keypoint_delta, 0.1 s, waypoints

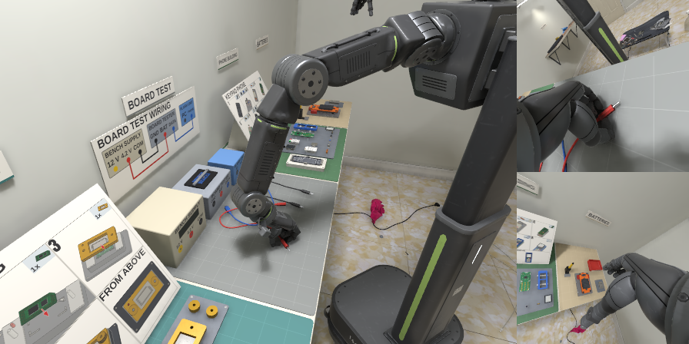R 407 77 1333, 0 100 0, -46 0 89, 81, tips 13 -10 103, 18 89 104, 3 89 105, -11 90 102, -24 88 86. L 66 598 602, 0 100 0, -91 0 -41, 10, tips 14 -23 90, 14 -56 91, 5 -36 62, -8 -34 56, -18 -33 50. Base. Camera 596, 0 52 85, 100 1 0

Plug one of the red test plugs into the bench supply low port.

R500500500500500500500500500 L499500500497500499506499503t500500500i500500501m500500500r500500500l500501499 B500500500
